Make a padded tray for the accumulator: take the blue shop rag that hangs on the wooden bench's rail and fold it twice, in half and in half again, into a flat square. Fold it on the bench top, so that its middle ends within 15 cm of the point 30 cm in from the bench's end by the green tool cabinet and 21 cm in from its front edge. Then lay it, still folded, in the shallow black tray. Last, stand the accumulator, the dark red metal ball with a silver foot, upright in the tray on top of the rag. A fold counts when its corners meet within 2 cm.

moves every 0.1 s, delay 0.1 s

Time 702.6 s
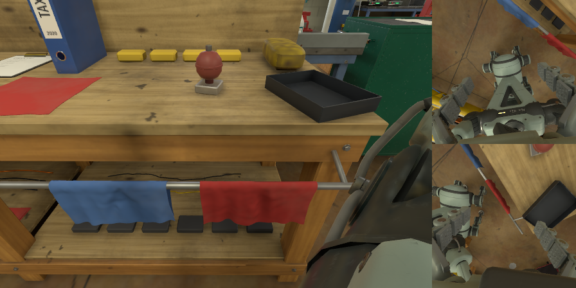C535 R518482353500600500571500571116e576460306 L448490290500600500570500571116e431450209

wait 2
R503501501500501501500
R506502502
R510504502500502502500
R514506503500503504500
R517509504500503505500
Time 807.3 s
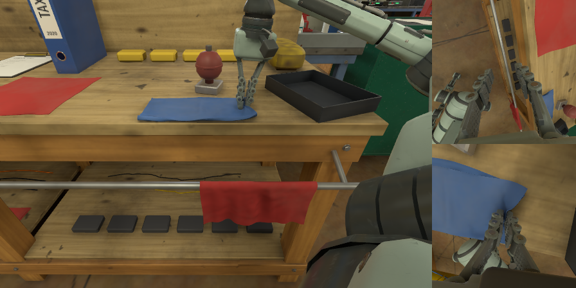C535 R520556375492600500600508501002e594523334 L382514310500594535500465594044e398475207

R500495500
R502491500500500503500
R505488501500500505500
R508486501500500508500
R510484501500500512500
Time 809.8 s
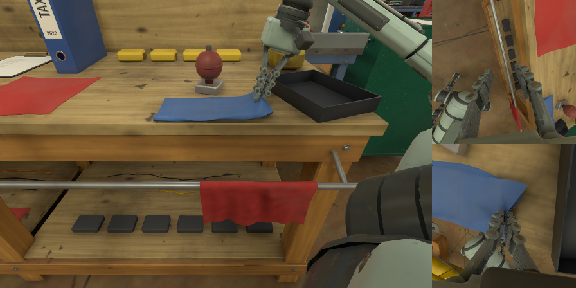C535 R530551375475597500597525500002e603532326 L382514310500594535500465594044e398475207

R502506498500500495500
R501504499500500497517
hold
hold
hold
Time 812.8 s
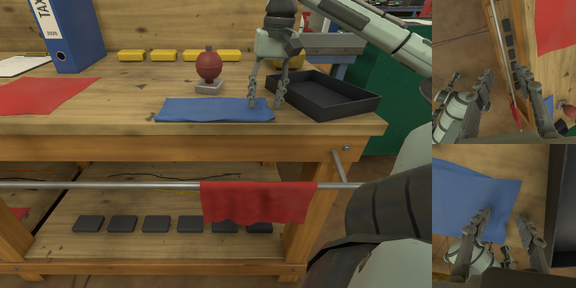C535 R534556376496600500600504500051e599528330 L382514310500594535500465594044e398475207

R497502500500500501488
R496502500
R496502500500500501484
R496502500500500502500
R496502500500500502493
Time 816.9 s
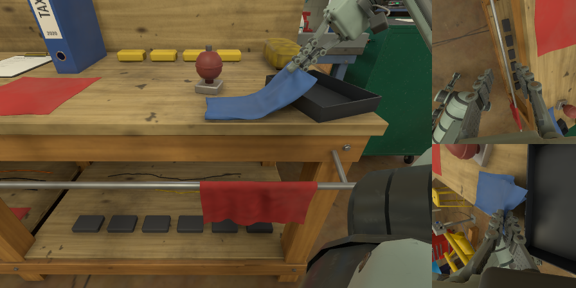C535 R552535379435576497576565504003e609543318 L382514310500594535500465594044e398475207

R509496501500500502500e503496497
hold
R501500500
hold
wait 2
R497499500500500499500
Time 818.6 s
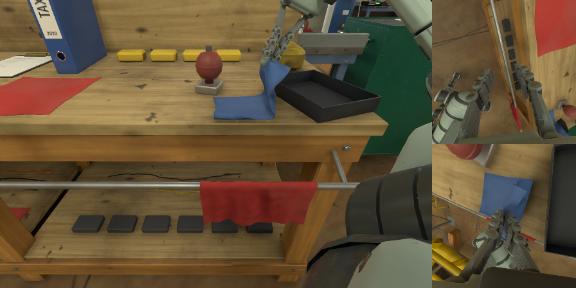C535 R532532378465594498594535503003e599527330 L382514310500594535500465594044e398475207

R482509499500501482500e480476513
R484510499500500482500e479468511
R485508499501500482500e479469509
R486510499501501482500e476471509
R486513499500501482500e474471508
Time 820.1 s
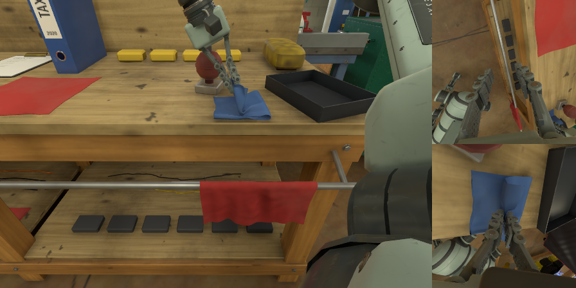C535 R513545377544590500590456501003e564494342 L382514310500594535500465594044e398475207

hold
R499500500500500498500
R498501500500500496500
R496502500500500491500e480488500
R494502500500500487500e469480498
R492502500500500485500e462480497
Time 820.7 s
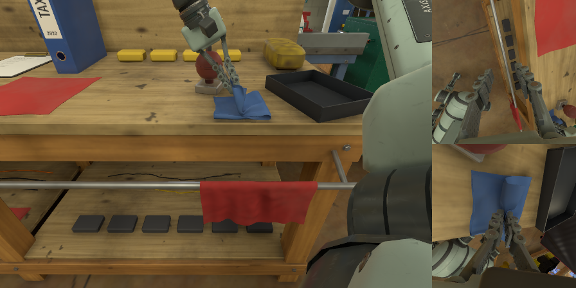C535 R512546377550586500586450501003e559491342 L382514310500594535500465594044e397475207

R492504500500500485500e459484497
R492507500500500486500e461490497
R493509500501500488500e467496499
R494510500501500491500e476501500
R496510500500499494500e483504502
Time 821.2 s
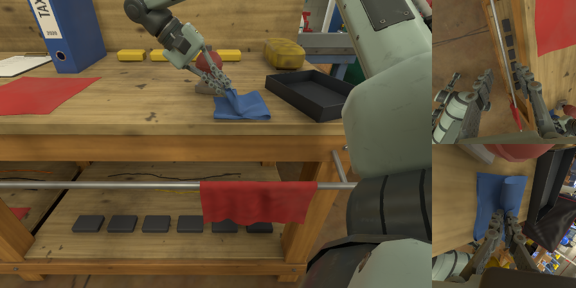C535 R508549377572570500570428500003e538484341 L382514310500594535500465594044e398475207

R497508500500499497500e490504502
R498506500
hold
R500501500500500500500
hold
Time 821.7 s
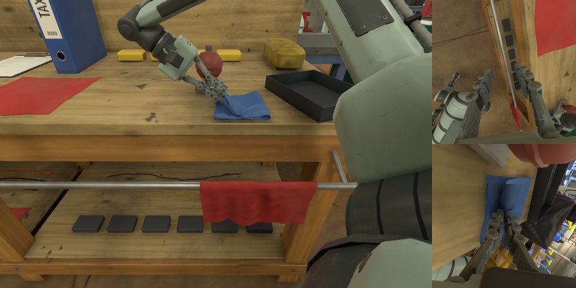C535 R507553377576565501565424500003e533486341 L382514310500594535500465594044e398475207

hold
hold
R500500500500500499524
hold
R500500500500500500500
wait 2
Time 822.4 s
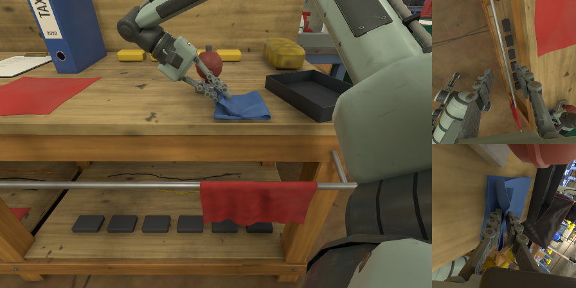C535 R507553377576565501565424500015e533486341 L382514310500594535500465594044e398475207

hold
hold
R498499500
R496498500500500501500
R493499500500500503500
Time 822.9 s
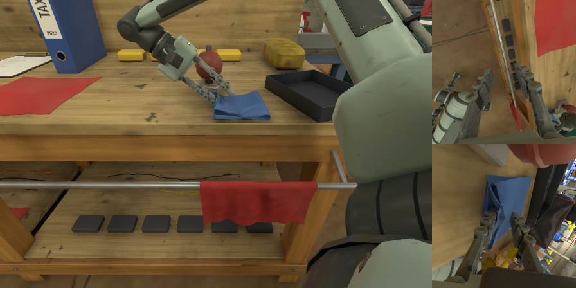C535 R506553377576565501565424500027e533486341 L382514310500594535500465594044e398475207

R489499500500501505506
R484497500500501507500
R480494499500500510500
R481491499500499513500
R483487499500500515528
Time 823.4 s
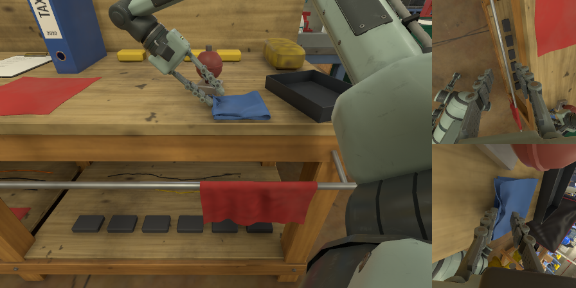C535 R499551376568573500573432500027e532486341 L382514310500594535500465594044e398475207

R489484500500500516500e520492496
R495482501500500517500e528492495
R501482500500500518500
R505483500500500518500
R510486501500500518500e544510500
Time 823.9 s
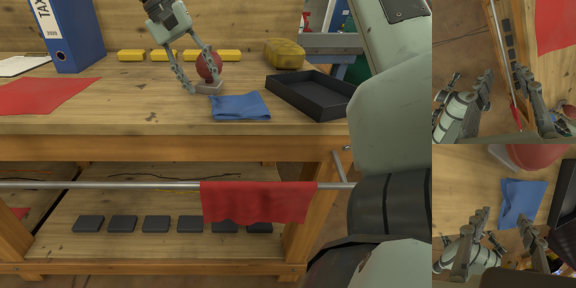C535 R494542376542591500591458500055e545482339 L382514310500594535500465594044e398475207

R515488502500500517500e547519501
R517491502500500516500
R515493502499500513500
R511495501499500509500
R507497501500500505500
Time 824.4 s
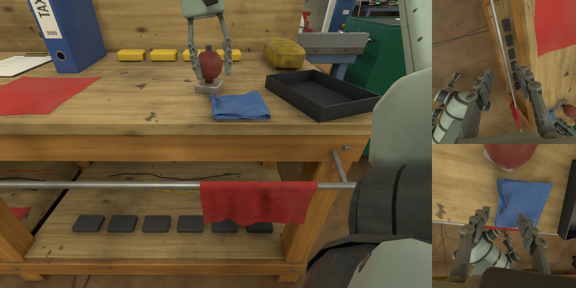C535 R501536377514599501599486500055e569490339 L382514310500594535500465594044e397475207

R503499501500500502500
R501500500
hold
hold
R500505500500500501472
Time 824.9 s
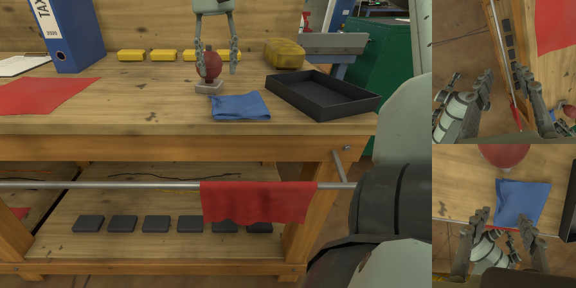C535 R503535377507600500600493501055e573493338 L382514310500594535500465594044e398475207

R500512500500500503500e508513503
R501522500500500505500e514523504
R503530500500500507500
R502532500500500507500
R501528500500500505500e513524501
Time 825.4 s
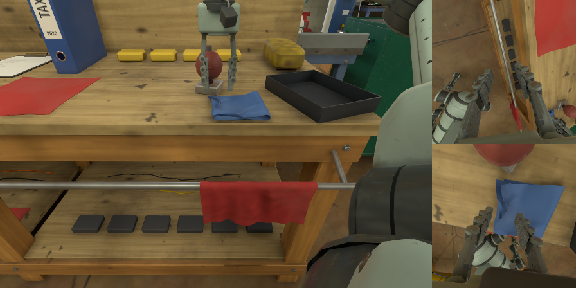C535 R504546377499600500600501501039e578501339 L382514310500594535500465594044e398475207

R501521500500500503500
R501514500
R500508500
R500505500500500500493
R502503500
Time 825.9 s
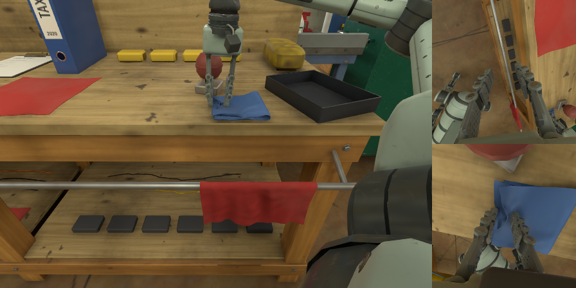C535 R504555377495600500600505501027e582509339 L382515310500594535500465594044e398475207

R503501500499500500490
R504500500499500500490
R504501500500500500490
R505500500500500500491
R505500500500500500493
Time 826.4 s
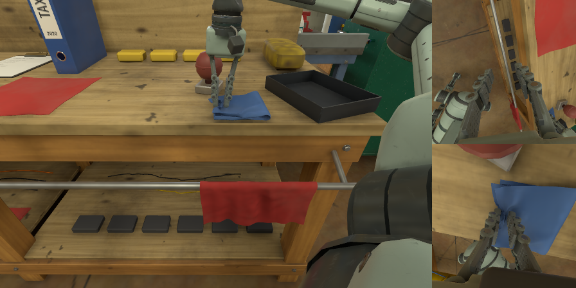C535 R506556377495600500600505501012e583510339 L382515310500594535500465594044e397475207

R503501500500500500495
hold
R500499500500500498500
R500497500500500497500
R501493500500500494500
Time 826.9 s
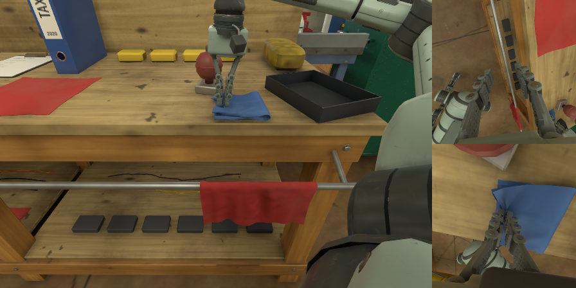C535 R507555377496600500600504501003e584511339 L382514310500594535500465594044e397475207

R502488500500500492490
R502485500500500491500
R502485500500500491500
R502489500500500493500
R501494500500500495500
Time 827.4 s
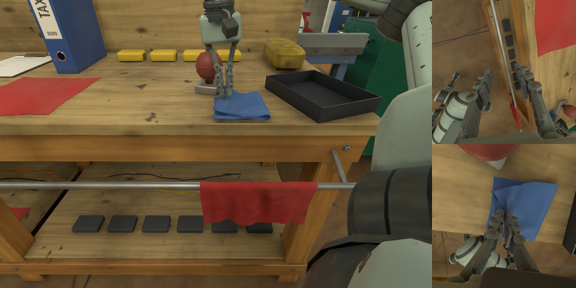C535 R508548377511599500599489501003e577504341 L382515310500594535500465594044e398475207

R501497500
hold
R500500500
hold
R500500500
R501497500
R503493501500500499500
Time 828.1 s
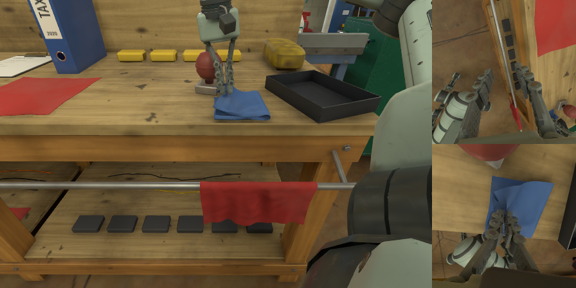C535 R509547377514599500599486501003e575502341 L382514310500594535500465594044e397475207

R507486501
R511481500
R516478500500500501500e509497494
R519478501500500503500
R521481501500500505500
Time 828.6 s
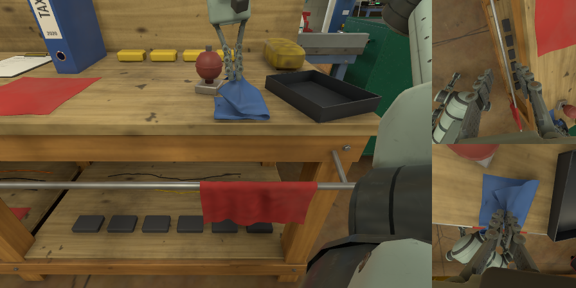C535 R515538378513599500599487501003e578501339 L382514310500594535500465594044e398475207

R522487501500500506500
R518496501500500504500
R511504500500500499500e508504496
R501510501500500492500e495491500
R493513501500500487500
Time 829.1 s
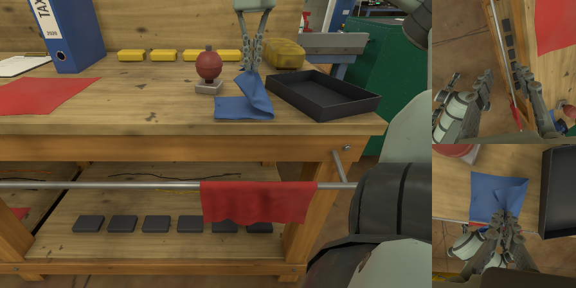C535 R523534378508600500600492501003e586506336 L382514310500594535500465594044e397475207

R488516500500500484500
R486515500500500483500
R487513500500500484500
R488511500501500487500e472484505
R492508500501500491500e479487502
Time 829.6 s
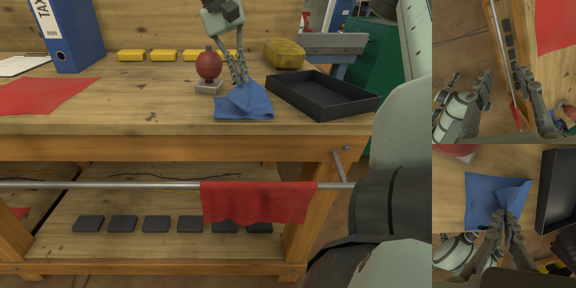C535 R517542378538593500593462501003e572497340 L382514310500594535500465594044e398475207

R495504500500500495500
R498502500500500498500
hold
hold
hold
R500500500500500502500
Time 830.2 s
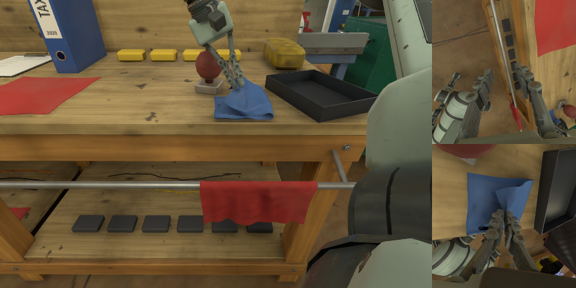C535 R515544378544590501590456500002e565493341 L382514310500594535500465594044e398475207

R499501500500500505500
R498503500500500509500
R496504500500500512500
R495505500500500516500
R495506500499500517500
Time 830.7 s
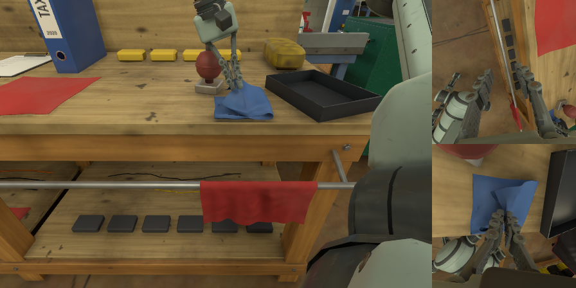C535 R514545378532595501595468500003e571496340 L382514310500594535500465594044e398475207

R496508500499500517500
R495511500500500515500
R495512500500500512500
R495513500500500509500
R495512500
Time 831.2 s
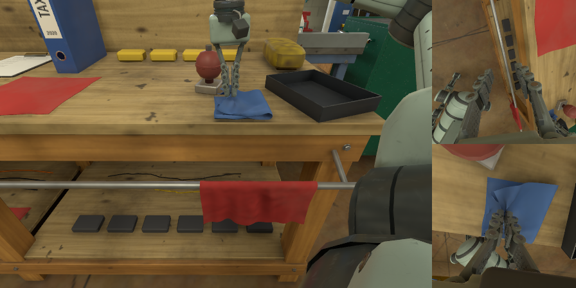C535 R511550378504600500600496501002e582506339 L382514310500594535500465594044e398475207

R496509500
R497506500
R499504500500500500515
R497501500
R495500500500500500527
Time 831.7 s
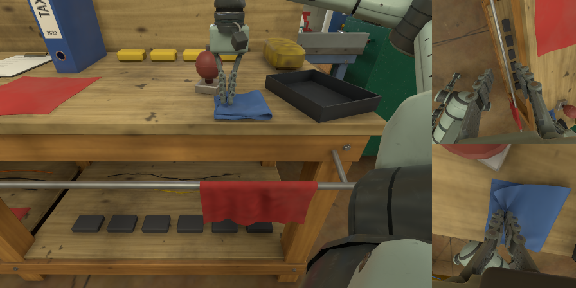C535 R510554378500600500600500500002e583509339 L382514310500594535500465594044e398475207

R496498500
R498495500
R499490500
R499485500500500499533
R497480499500500498500
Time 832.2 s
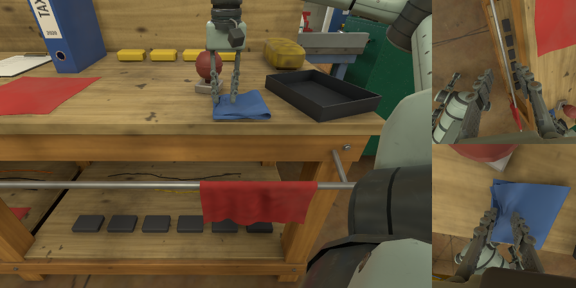C535 R508552378500600500600500500030e582507339 L382514310500594535500465594044e398475207

R495477499500500497500
R494476499500500497500
R493478499500500497500
R495485500500500497500
R497491500
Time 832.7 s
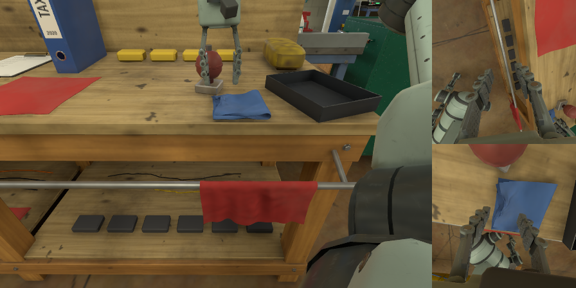C535 R505540378505600500600495500055e576500340 L382514310500594535500465594044e398475207

R499496500500500499500
hold
R500500500
hold
R500500500500500500514
R500500500500502500500
R500501500500504500500
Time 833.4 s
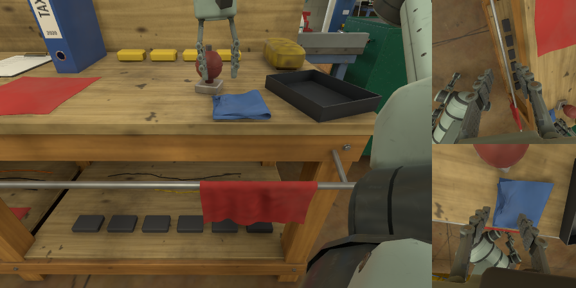C535 R504537378507600500600493500055e573498340 L382514310500594535500465594044e398475207

R499501500500508500500
R499502500501512501500
R498502501501515501500
R498502501501517501500
R498502500500518501500
